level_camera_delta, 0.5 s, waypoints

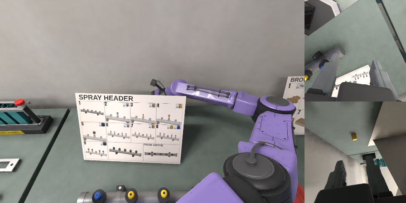R -52 532 479, -82 57 0, 0 0 -100, 36. L -341 318 44, 0 100 0, -75 0 66, 54. Base. Head -33 46. Camera 621, 0 72 70, 100 0 0

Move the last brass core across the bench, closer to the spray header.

R444534498500500500500 L500500500500500500500 B500500500
